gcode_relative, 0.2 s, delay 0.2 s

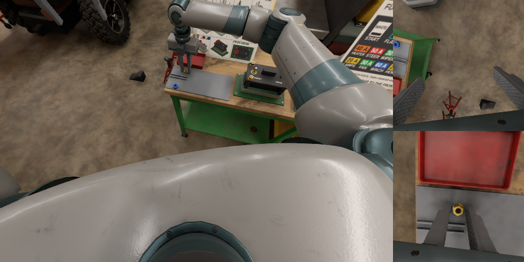R 665 -51 17, 0 0 -100, -46 -89 0, 28. L 657 269 294, 0 0 -100, 0 100 0, 128. Head -10 69. Camera 112 -9 554, 35 -6 -93, -17 -98 0

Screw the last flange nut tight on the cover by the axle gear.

T1 G91 G1 X0.0 Y-0.1 Z0.0 A0.4 B0.0 C0.0 S22.4
